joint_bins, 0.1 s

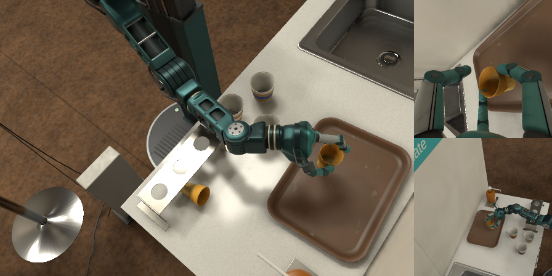R joints -78 57 42 87 -44 103, 66 746 1043, -48 66 -58, 27 -52 -81, 56, tips 0 -33 152, 33 19 153, -33 19 153. Torso joints 636. Camera 467 841 1830, -28 -42 -86, -63 76 -17

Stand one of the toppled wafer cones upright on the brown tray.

126 126 127 140 130 114 72 128 128 128 128 128 128 128 128 128 128
